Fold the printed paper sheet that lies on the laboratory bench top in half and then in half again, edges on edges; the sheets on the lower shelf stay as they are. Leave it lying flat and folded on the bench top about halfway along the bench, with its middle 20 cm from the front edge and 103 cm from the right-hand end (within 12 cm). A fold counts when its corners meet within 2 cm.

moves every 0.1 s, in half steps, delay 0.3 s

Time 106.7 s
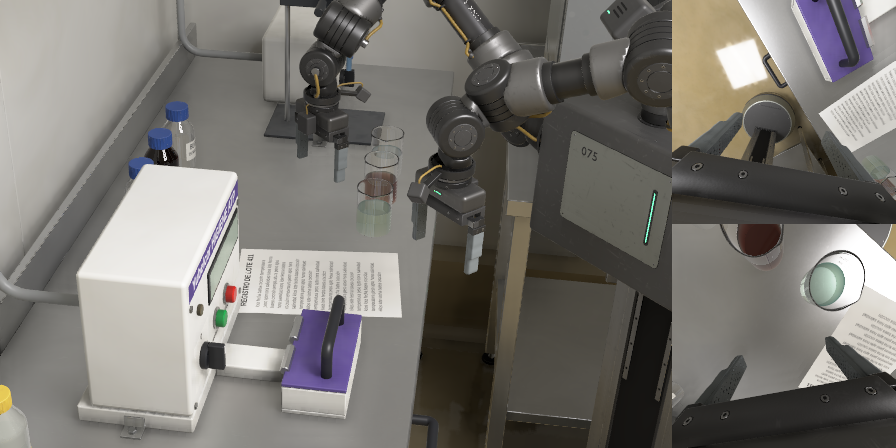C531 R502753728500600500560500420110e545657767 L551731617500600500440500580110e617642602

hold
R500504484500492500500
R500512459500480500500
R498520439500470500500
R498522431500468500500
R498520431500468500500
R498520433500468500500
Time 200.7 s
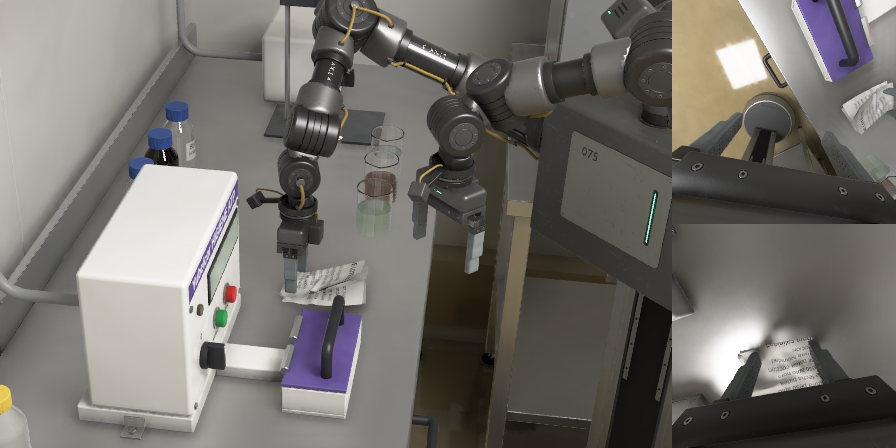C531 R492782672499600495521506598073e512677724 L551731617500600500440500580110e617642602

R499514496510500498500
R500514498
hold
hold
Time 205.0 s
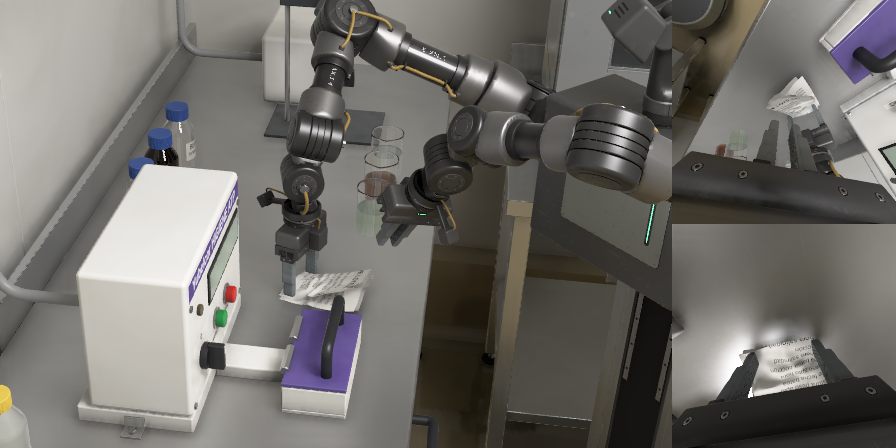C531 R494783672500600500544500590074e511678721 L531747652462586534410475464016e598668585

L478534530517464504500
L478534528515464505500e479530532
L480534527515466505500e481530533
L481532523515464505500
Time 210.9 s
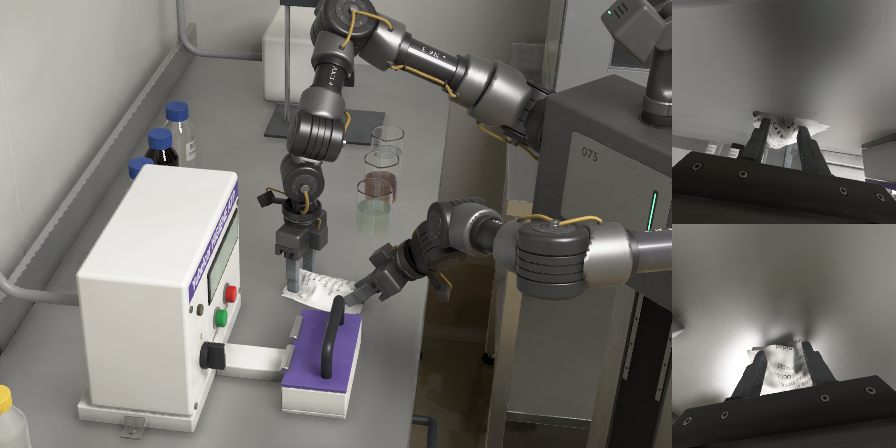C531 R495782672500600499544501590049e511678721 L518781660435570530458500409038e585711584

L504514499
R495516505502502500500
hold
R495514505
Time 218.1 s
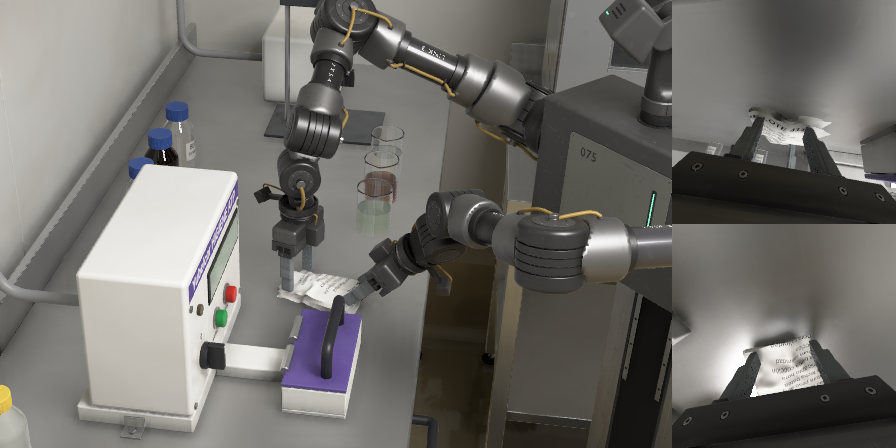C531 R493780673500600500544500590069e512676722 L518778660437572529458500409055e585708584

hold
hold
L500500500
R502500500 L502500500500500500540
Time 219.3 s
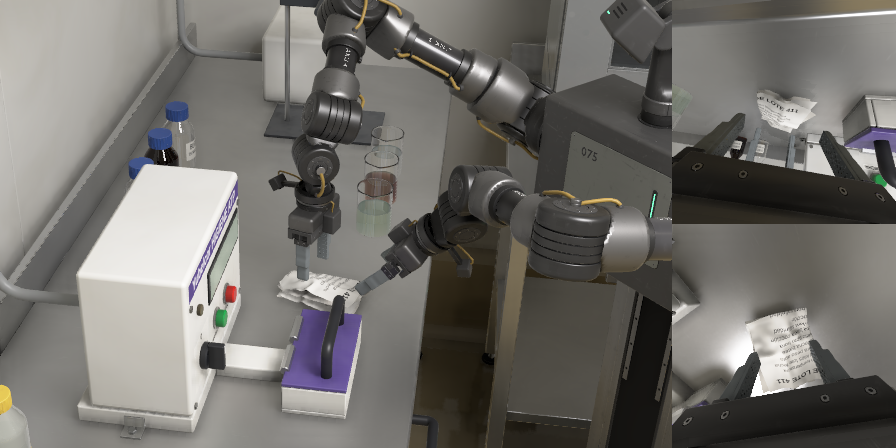C531 R501772667500600500543500590069e515670719 L526765654437572529458500409110e589699577

R505528497e488524495
R502528500 L500502500
R500528500
R500526500
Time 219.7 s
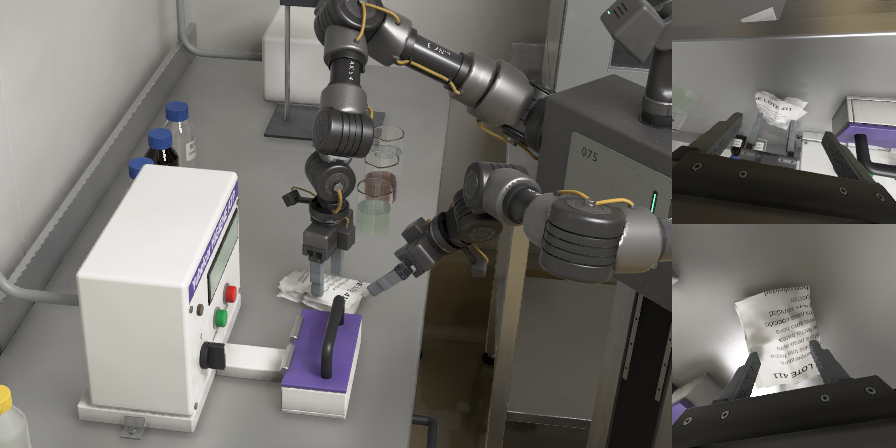C531 R506778664500600500543500591069e513673715 L531762650437572529458500409110e591696573

R500518500
R500516500500500500490
hold
hold
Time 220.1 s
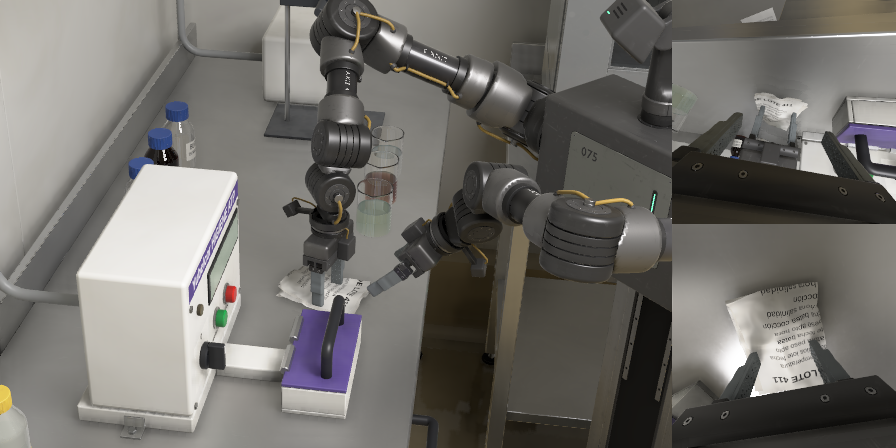C531 R507783664500600500542500591069e511676714 L531763650438572529458500409110e591696573

R499516502
hold
hold
hold
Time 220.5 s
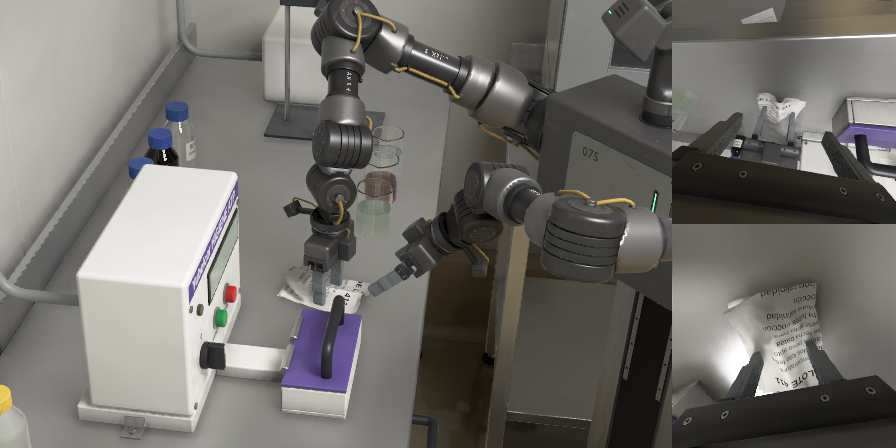C531 R507783664500600500542500591060e511676714 L531763650437572529458500409110e591696573

hold
hold
hold
L496502499
L494502499
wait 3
R499516502500500500507
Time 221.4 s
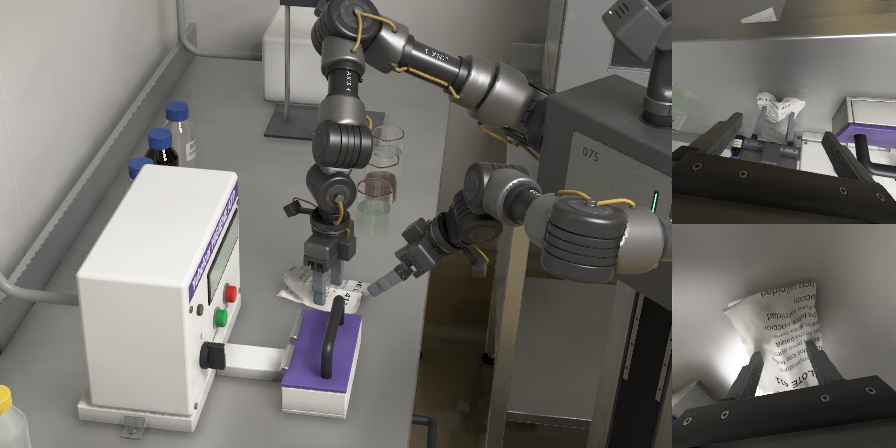C531 R507783664500600500542500591060e511677714 L531763650437572529458500409110e591696573

hold
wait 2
R499512502
R499498502
R497480503500500500497 L494502501500500500494
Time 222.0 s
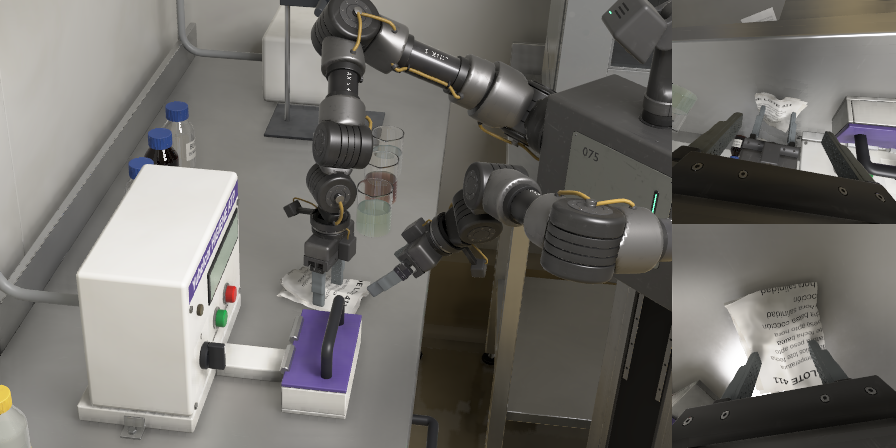C531 R507783664500600500542500591066e511676714 L531763650437572529458500409110e591696573

R493460504 L491504504
R481448509498500500492 L480508513500500500473
R460448514 L463516525
R443462520500500500496 L445524536500500500470
R438484523 L432530541
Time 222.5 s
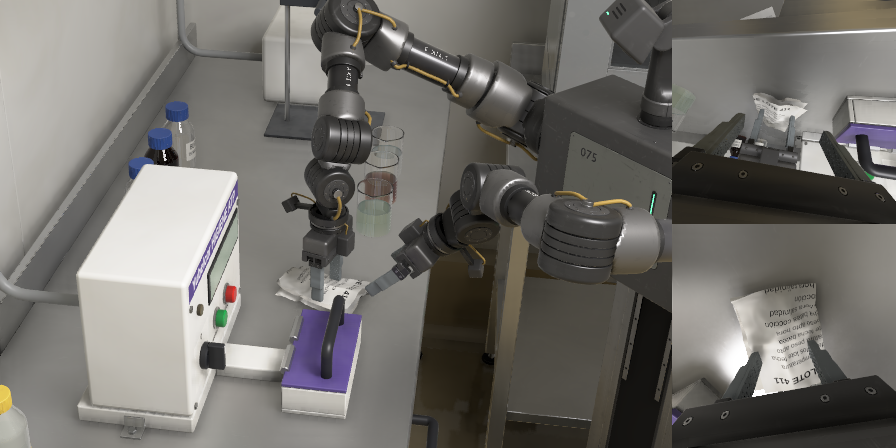C531 R506779664500600500542500591063e513674715 L529763651438572529458500409104e591697573

R448502523 L437528538e478524555
R466506514 L453520528e484514545
R483504508500500500500 L473510517
R494502501 L489504507
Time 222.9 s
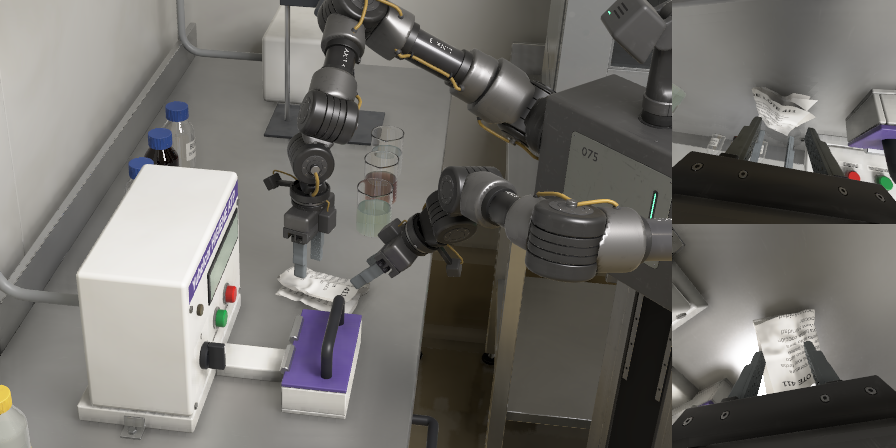C531 R498771667500600500542500591055e515670720 L521766656438573529458500409060e587702581

hold
hold
hold
hold
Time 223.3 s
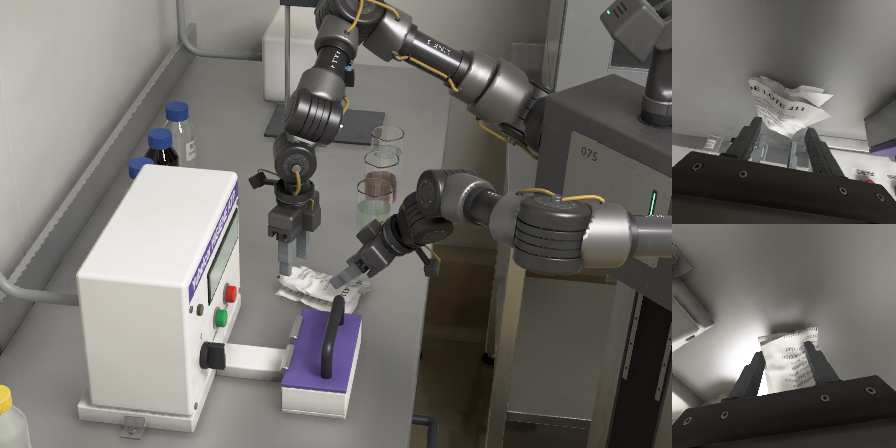C531 R491772670500600500542500591055e514672720 L513770661438573529458500409060e585704588

hold
L502500500
L504500499
hold
hold
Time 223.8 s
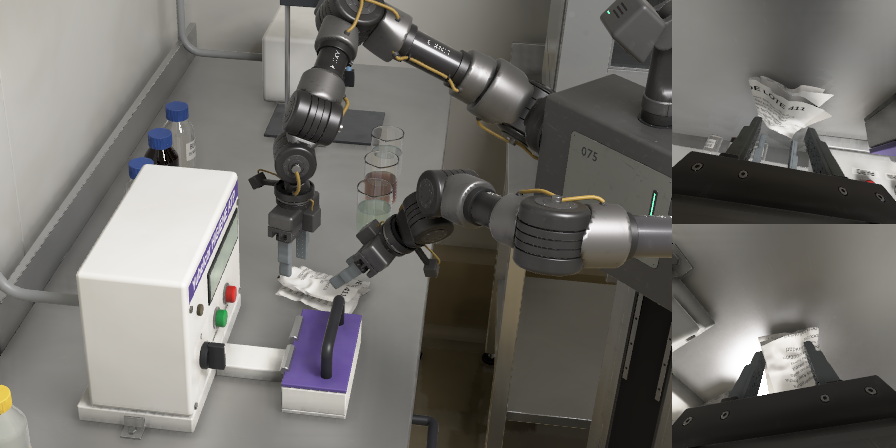C531 R491772670500600500542500591055e514672720 L513770661438572529458500409060e585704588

hold
R514500497497500503521 L519492491500500500519
R527500493491500504540 L535486481500500500539
R535498494489500505538 L545482475
R534498494489500505537 L545484475500500500540
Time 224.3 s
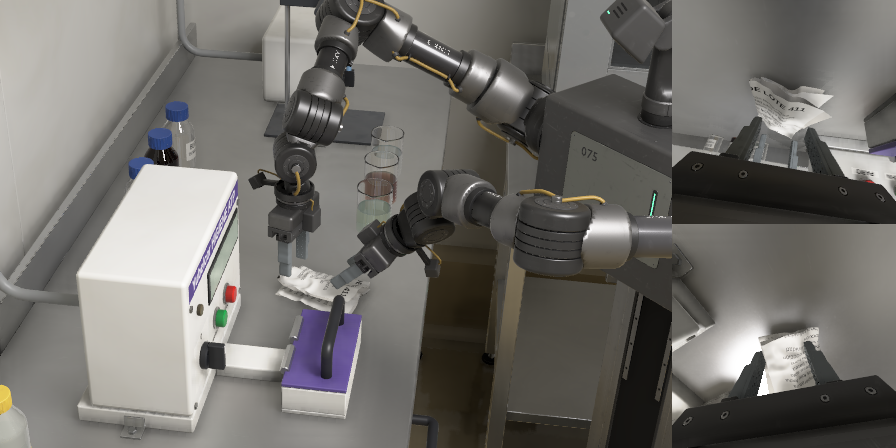C531 R491772670500600500542500591055e514672720 L513770661438572529458500409060e585704588

R527502493491500504500 L543484475
R521510495492500502500 L538486477
R512520497496500501500 L525490484
R504528499
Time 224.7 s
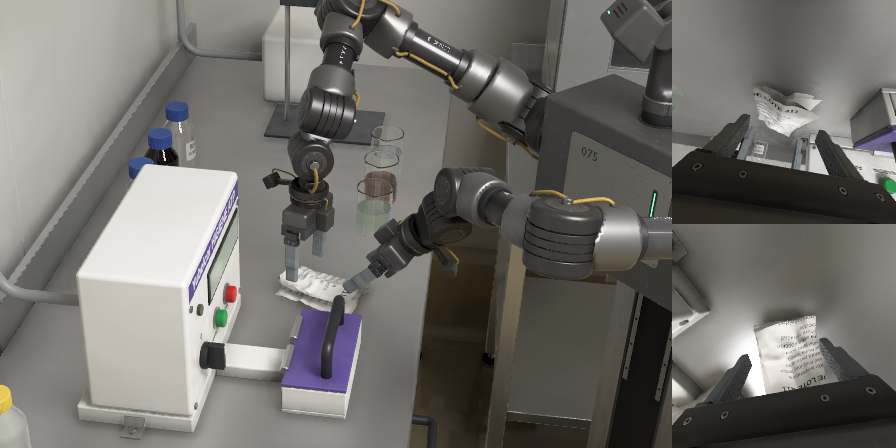C531 R497772669497600493542508590102e514672726 L521767657437572529458500409098e587701581

R500530500
R500528502
R500524500e490520500
R502522500500500500492
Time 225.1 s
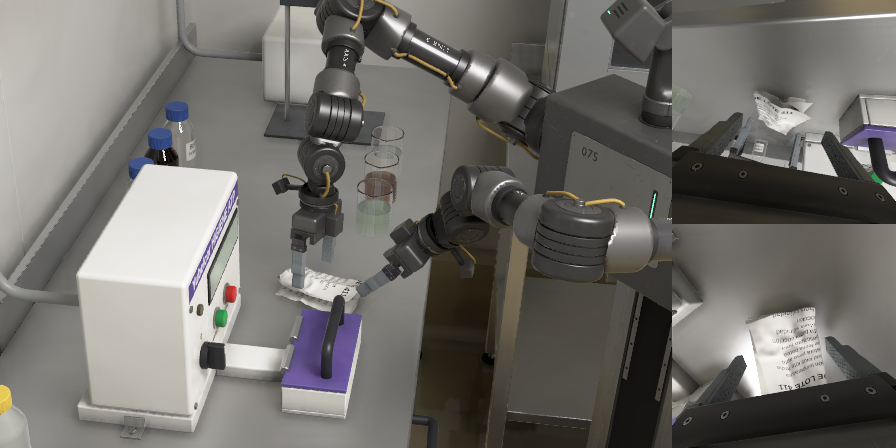C531 R500776668495599490542511590110e514674727 L526765654437572529458500409110e589698576

R503514503
R504508507500500500484
R504504509
R504504507498500500492
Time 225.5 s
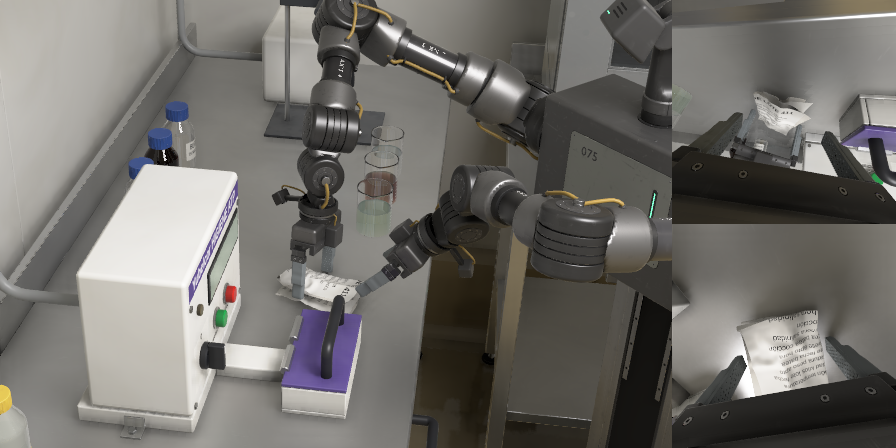C531 R500780668496599490542511590110e512678726 L526765654438572529458500409110e589698577

R505504511 L500500500
R502504508
hold
hold
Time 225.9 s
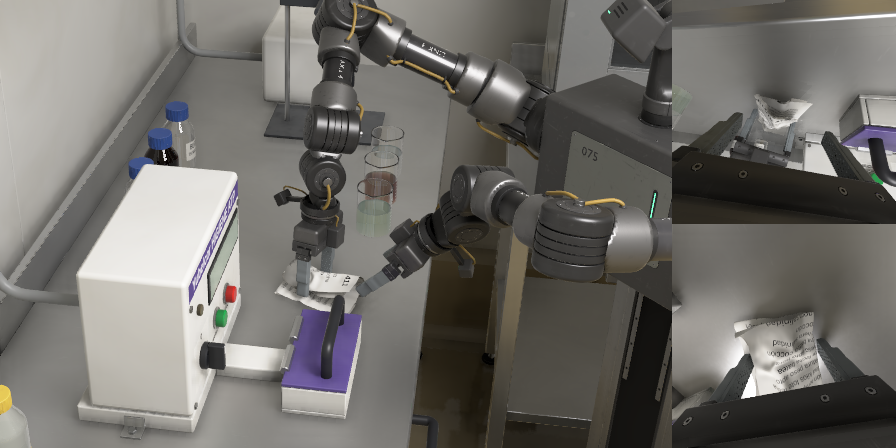C531 R501781670496599490542511590086e512678728 L526765654438572529458500409110e589698577

hold
hold
hold
L499500502
L499500504
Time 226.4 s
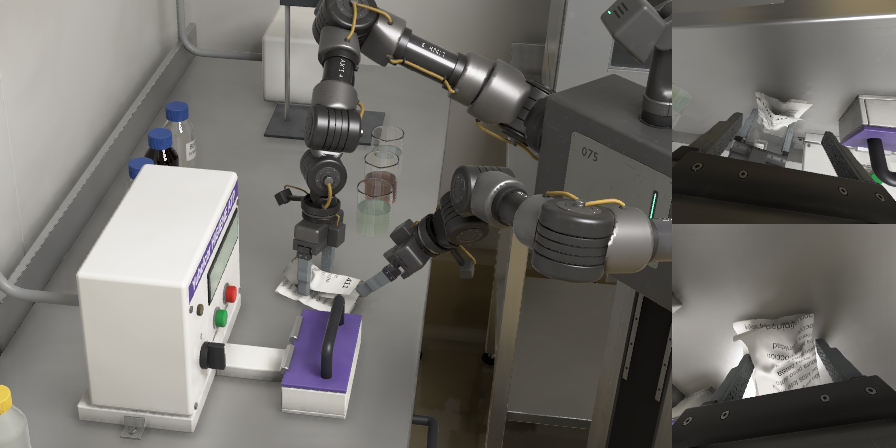C531 R501781670495599489542512590085e512678729 L526765653438572529458500409110e589698577

hold
hold
hold
L479508515491500504500
L460516530483500508500
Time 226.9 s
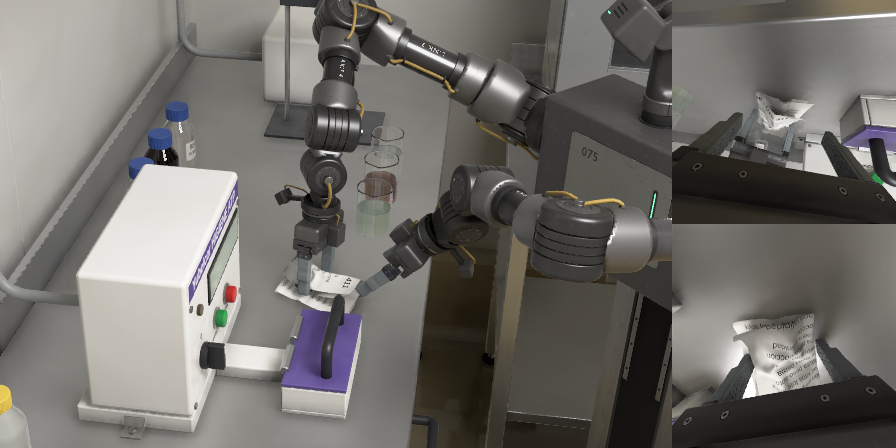C531 R501781670495599489542512590085e512678729 L526765654438572529458500409110e589698577

L448520541480500509500
L450520539481500509500
L459532526487500507500
L471542515
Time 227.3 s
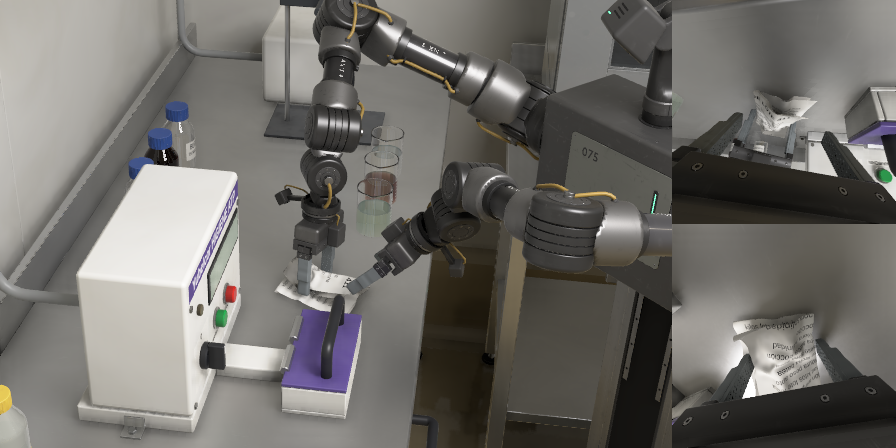C531 R501781670495599489542512590085e512678729 L521767658435572524458492410110e587699583

L483540506
L491528504
L497522503
L499520504500500500492
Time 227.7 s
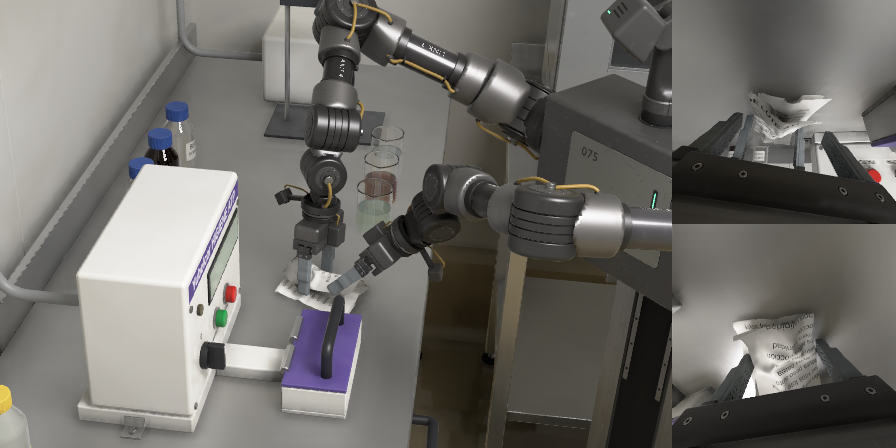C531 R501781670495599489542512590085e512678729 L514774662433572519458484411110e583702595

L499514506e499516502
L502506508500500500486e497518503
L501502506502500500500e499516496
R501504504500500500514 L501504506503500497500
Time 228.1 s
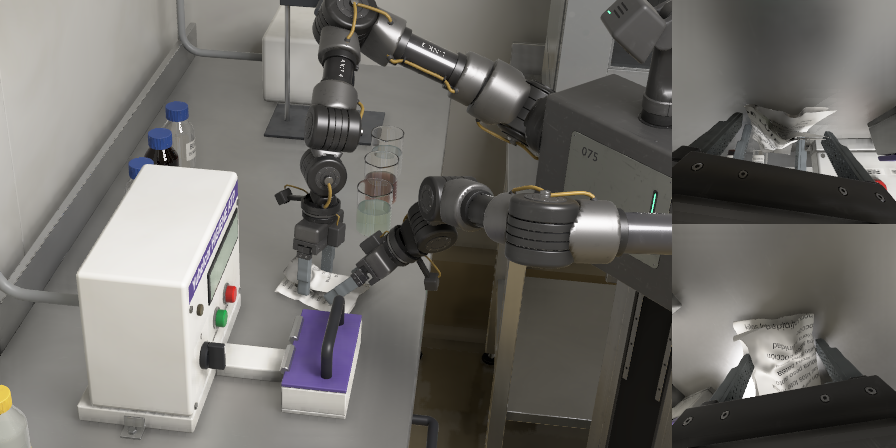C531 R501781670495599490542511590085e512678729 L513778663433571519458484411110e583706596

R500502502 L501504506
R500498498497500503525 L501502504
R496496499493500504500
R492494502491500504500
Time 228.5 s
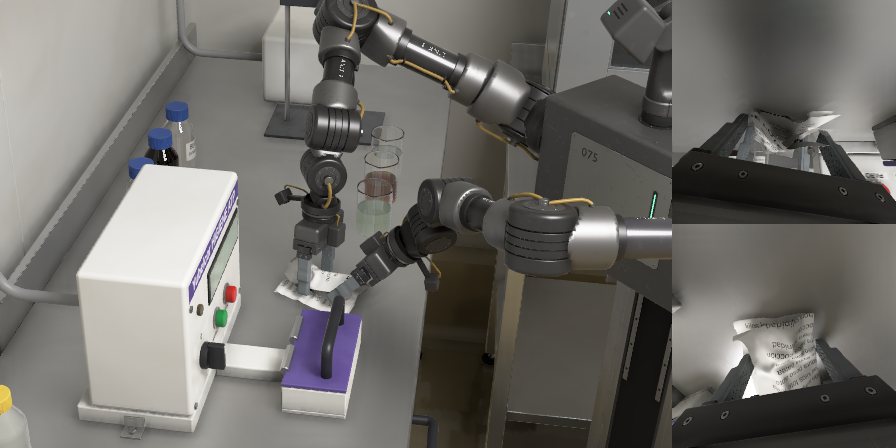C531 R501781670495599490542511590086e512678729 L513779664433572520458486410095e583709596

R480494509491500504500
R468494514491500504500
R462496515
R468500514
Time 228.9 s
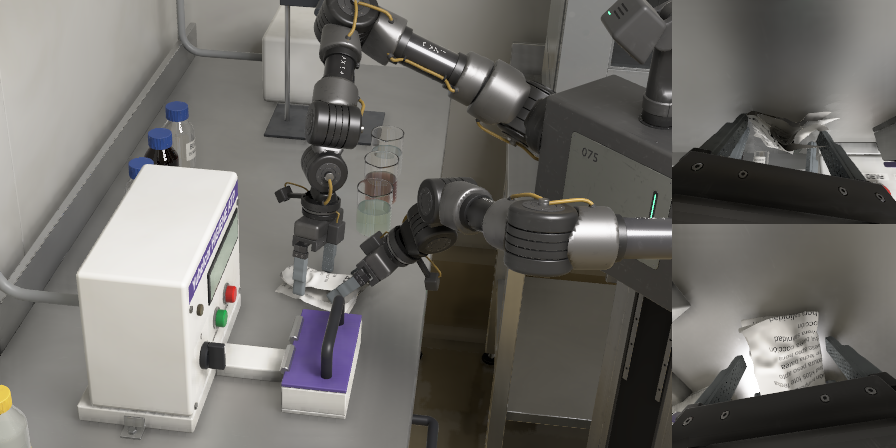C531 R500780670493599485542516589110e512678731 L513779664434572520458486410095e582709596

R480500509
hold
hold
hold
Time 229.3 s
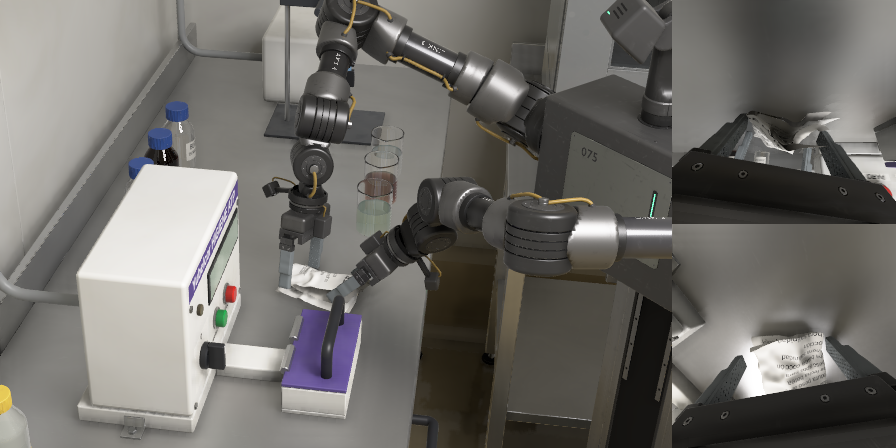C531 R494780673492598482542520589110e513680737 L513779665434572520458486410096e583709596

R503504503504500499489
R504508507507500496480 L500502500500500500495
R507508511 L500502502502500500500
R504506509502500500482 L501504504504498499490
R504504509502500500500 L502504508
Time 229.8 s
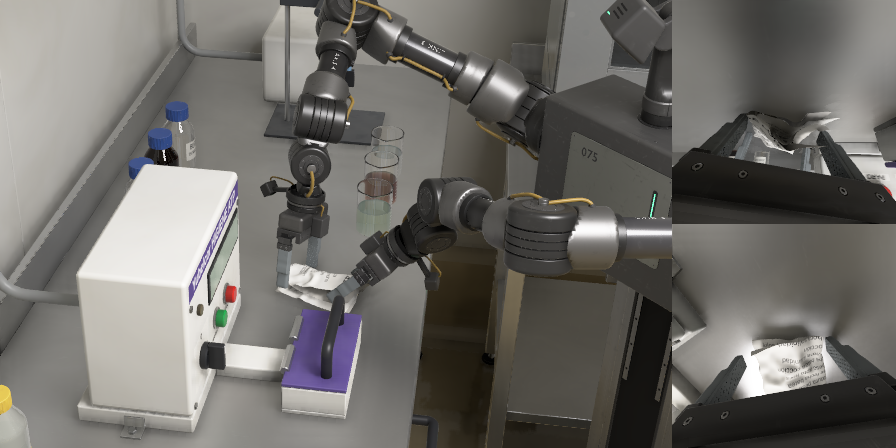C531 R493780673492598483542519589110e513680737 L513779665434572520458487410096e583709596

R504504509503500497492 L504502507502500500492
R505506511505500497500 L504504509504500499500
R504504509505500497493 L504504509504500499494
R504506509506500499500 L504502509
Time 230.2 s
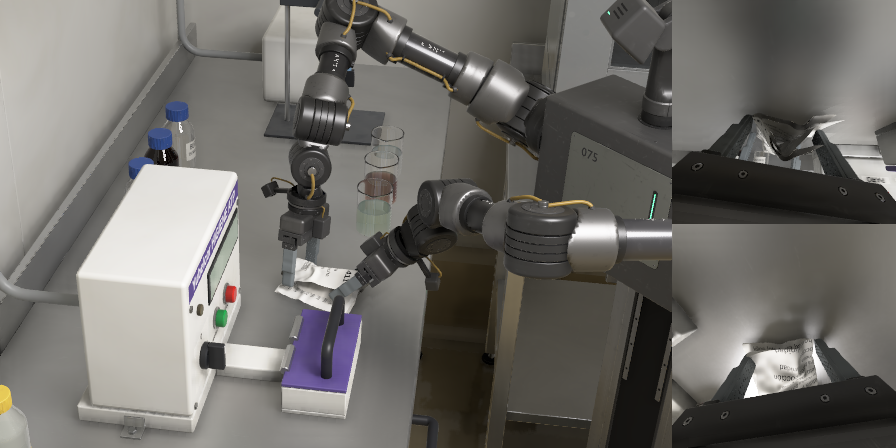C531 R494781675493599486542516589082e513680736 L514780665434572521459489410083e583710595

R504504507506500499500 L502502510501500498500
hold
hold
hold
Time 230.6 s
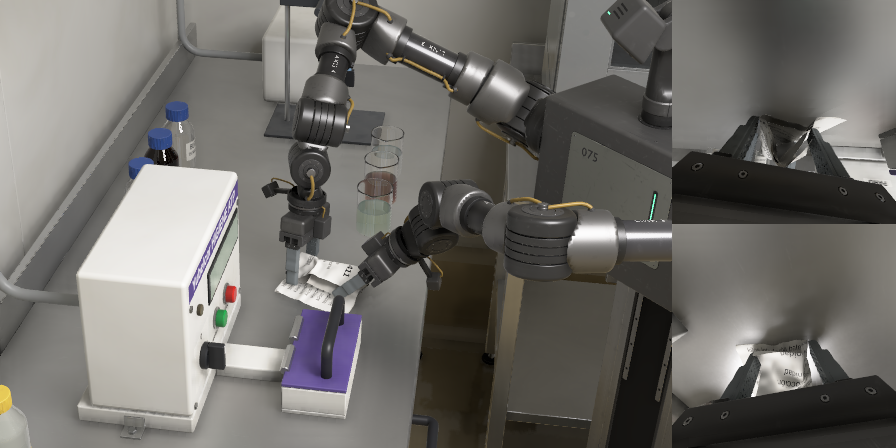C531 R495782677495599489542512590067e513679735 L514780666434572523458491410069e582711595

hold
R500502502
hold
R498502500500500500510 L498500499500500500510
